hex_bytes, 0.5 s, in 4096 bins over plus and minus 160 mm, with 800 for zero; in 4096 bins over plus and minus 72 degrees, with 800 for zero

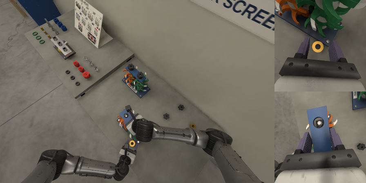R -37 678 122, -40 82 41, 72 0 70, 51. L -36 849 -6, 30 62 73, 92 0 -38, 55. Base. Head 0 66. Camera 918, 0 91 41, 100 0 0

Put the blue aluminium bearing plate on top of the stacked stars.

7237FD9538008008008846FB7DF97B8008008006AD800800800800800
